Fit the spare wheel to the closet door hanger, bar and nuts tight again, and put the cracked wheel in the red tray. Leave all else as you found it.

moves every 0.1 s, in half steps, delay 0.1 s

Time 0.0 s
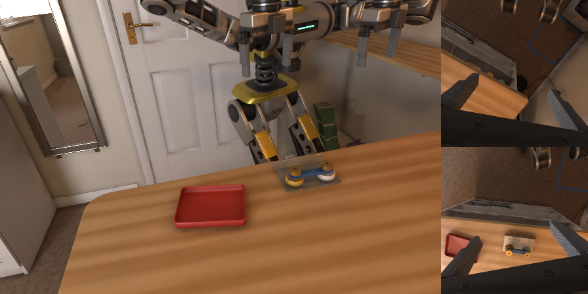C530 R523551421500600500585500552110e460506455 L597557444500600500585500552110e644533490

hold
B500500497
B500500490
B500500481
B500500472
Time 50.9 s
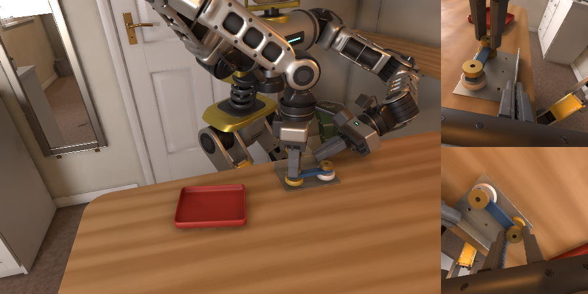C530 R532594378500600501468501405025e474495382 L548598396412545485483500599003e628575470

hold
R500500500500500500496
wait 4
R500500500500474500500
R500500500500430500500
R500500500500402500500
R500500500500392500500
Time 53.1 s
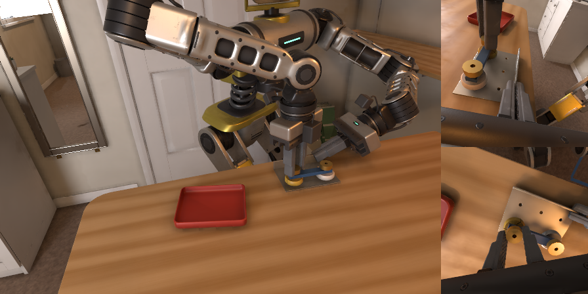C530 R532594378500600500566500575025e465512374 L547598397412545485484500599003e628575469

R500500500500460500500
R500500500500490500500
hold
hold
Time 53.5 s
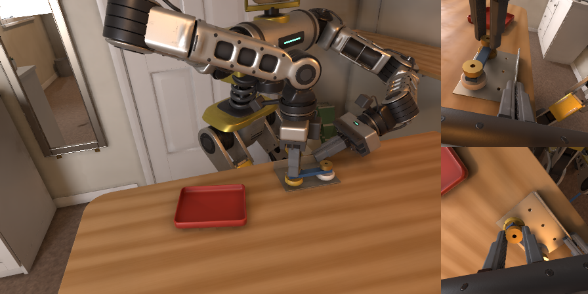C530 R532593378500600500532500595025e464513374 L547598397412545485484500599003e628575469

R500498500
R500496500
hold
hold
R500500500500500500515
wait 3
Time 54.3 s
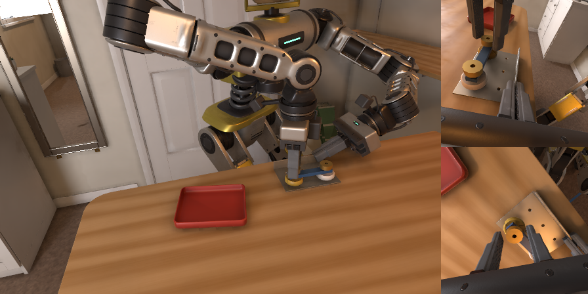C530 R532593378500600500532500595040e464513374 L548598396412545485484500599003e628575470

hold
R500500500500526500500
R500500500500574500500
R500500500500606500500
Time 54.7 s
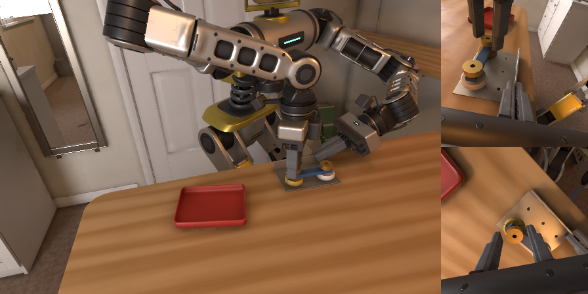C530 R532593378500600500547500588040e464513374 L548598396412545485484500599003e628575470

R500500500500616500500
R500500500500618500500
R500500500500618500500
R500500500500616500500
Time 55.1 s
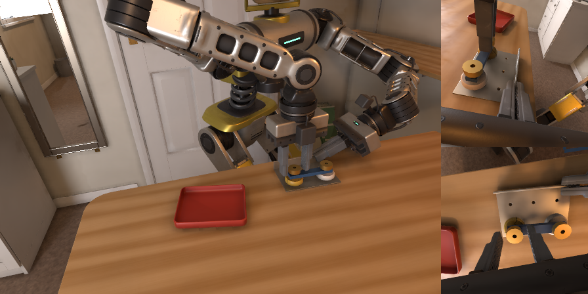C530 R532593378500600500598500519040e466509375 L548598396412545485484500599003e628575470

R500500502500616500500
R500500500500616500500
R500500500500616500500
R500500500500618500500
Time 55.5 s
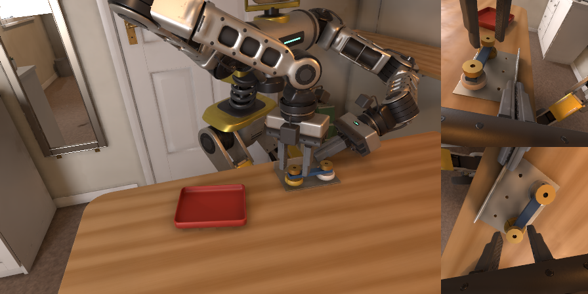C530 R532593378499600500577501436040e469504377 L548598396412545485483500599003e628575470

R500500500500618500500
R500500500500616500500
R500500500500616500500
R500500500500590500500
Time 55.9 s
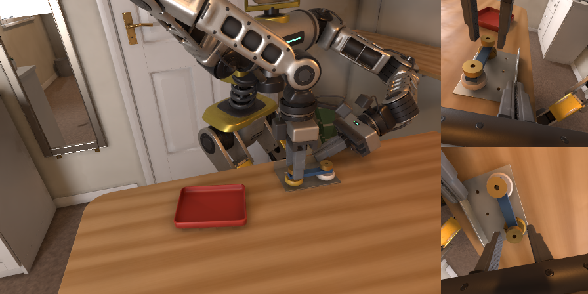C530 R532594378500600501497501400040e472498380 L548598396412545485483500599002e628575470

R500500500500542500500
R500500500500510500500
hold
hold
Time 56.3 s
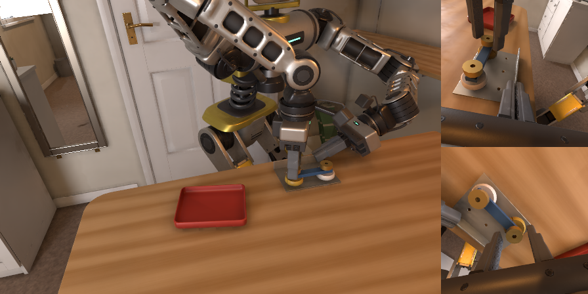C530 R532594378500600501467501405040e475494382 L548598396412545485483500599003e628575470

hold
R500500500500500500496
hold
R500500500500500500496
hold
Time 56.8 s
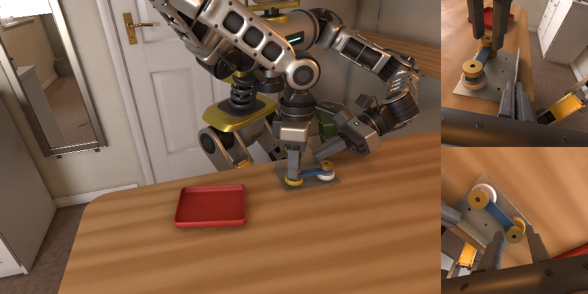C530 R532594378500600501467501405032e475494382 L548598397412545485483500599003e628575470

R500500500500500500496
hold
R500500500500500500496
hold
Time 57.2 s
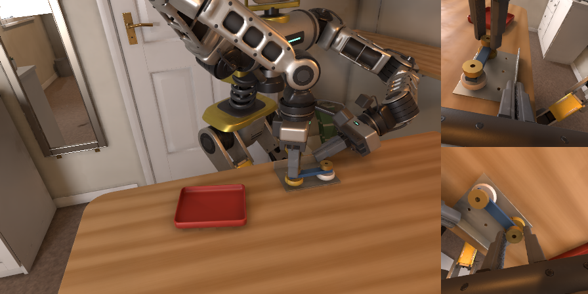C530 R532594378500600501467501405026e475494382 L548598396412545485483500599003e628575470

R500500500500500500496
hold
R500500500500500500496
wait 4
R500500500500474500500
R500500500500430500500
R500500500500400500500
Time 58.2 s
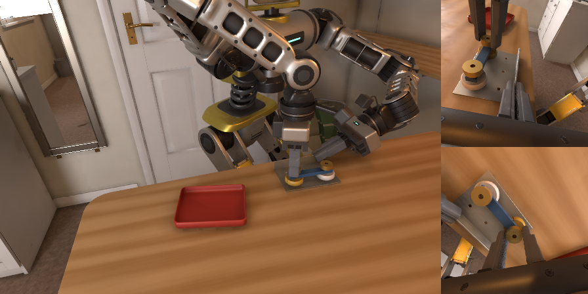C530 R532594378500600501483501402025e474495382 L548598396412545485483500599003e628575470

R500500500500392500500
R500500500500392500500
R498500500500392500500
R498500500500390498500
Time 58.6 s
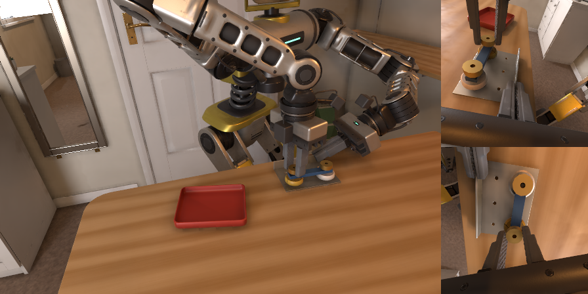C530 R532594378499600500560501420025e470501378 L548598397412545485483500599003e628575470

R500500500500390500500
R500500500500392500500
R500500500500392500500
R500500500500390500500
